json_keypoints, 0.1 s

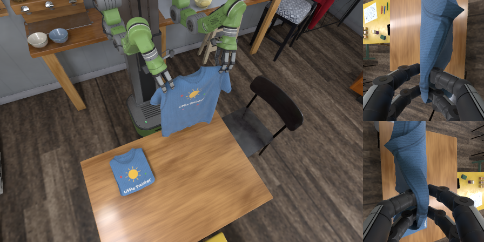R 589 -109 498, 42 25 -87, 90 0 43, 0, tips 18 -3 146, 18 10 149, -18 7 148, -18 -8 148. L 589 176 497, 42 -24 -87, -90 0 -43, 0, tips 19 5 147, 18 -10 149, -18 -9 147, -18 5 147. Base. Camera 1115 -345 1205, -43 27 -86, 44 90 6
{"right": {"points": [538.7, -139.2, 602.3, 580.1, -109.4, 493.2, 598.1, -109.4, 501.9], "thumb": [17.8, -2.7, 146.4], "index": [18.4, 10.2, 148.9], "middle": [-18.4, 7.1, 147.8], "ring": [-18.4, -7.6, 148.1]}, "left": {"points": [538.8, 205.1, 601.7, 580.4, 175.7, 492.5, 598.4, 175.7, 501.2], "thumb": [19.0, 5.0, 147.4], "index": [18.4, -9.8, 148.6], "middle": [-18.4, -8.7, 147.3], "ring": [-18.4, 4.8, 147.3]}, "base": [0.0, 0.0, 0.000]}

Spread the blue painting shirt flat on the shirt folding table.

{"right": {"points": [517.3, -139.0, 600.7, 558.5, -109.1, 491.6, 576.5, -109.1, 500.3], "thumb": [18.3, 24.7, 128.4], "index": [18.4, -33.4, 118.7], "middle": [-18.4, -33.7, 118.6], "ring": [-18.4, 33.2, 119.2]}, "left": {"points": [517.0, 203.9, 600.6, 558.4, 174.4, 491.4, 576.7, 174.4, 500.2], "thumb": [18.6, -24.3, 128.9], "index": [18.4, 33.5, 119.4], "middle": [-18.4, 30.7, 120.4], "ring": [-18.4, -33.4, 118.6]}, "base": [-0.1, 0.0, 0.000]}
